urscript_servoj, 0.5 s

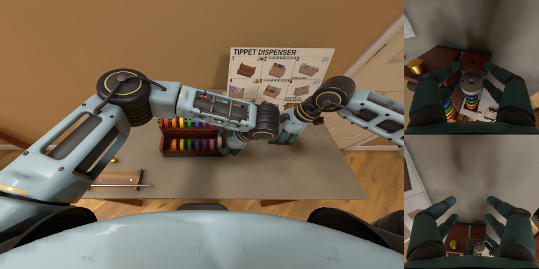R joints 69 82 -73 127 -92 77 44, 396 -275 105, 10 17 -98, -99 1 -10, 52, tips 18 -34 131, 19 34 131, -19 33 131, -19 -34 131. L joints 90 -12 -101 87 78 -97 102, 374 -89 81, 26 27 -93, -96 -1 -28, 40, tips 19 28 131, 19 -28 131, -19 -28 131, -19 28 131. Torso joints 709. Base. Head 0 58. Camera 122 -2 545, 53 0 -85, 0 -100 0
servoj([1.2088, 1.4292, -1.2802, 2.2100, -1.6003, 1.3500, 0.7712]) # right
rq_move(135) # right
set_thumb([0.018, -0.034, 0.131]) # right
set_index([0.019, 0.034, 0.131]) # right
set_middle([-0.019, 0.033, 0.131]) # right
set_ring([-0.019, -0.034, 0.131]) # right
servoj([1.5742, -0.2081, -1.7595, 1.5213, 1.3602, -1.6985, 1.7836]) # left
rq_move(163) # left
set_thumb([0.019, 0.028, 0.131]) # left
set_index([0.019, -0.028, 0.131]) # left
set_middle([-0.019, -0.028, 0.131]) # left
set_ring([-0.019, 0.028, 0.131]) # left
set_torso([0.709])
set_base([0.000, 0.000, 0.0000])
set_head([0.0013, 1.0138])

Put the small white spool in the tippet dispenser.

rq_move(134) # right
set_thumb([0.019, -0.034, 0.131]) # right
set_index([0.019, 0.035, 0.130]) # right
set_middle([-0.019, 0.034, 0.131]) # right
servoj([1.5541, -0.2121, -1.7801, 1.5130, 1.3434, -1.6805, 1.7869]) # left
rq_move(164) # left
set_middle([-0.019, -0.022, 0.130]) # left
set_ring([-0.019, 0.022, 0.130]) # left
set_base([0.000, 0.000, -0.0001])
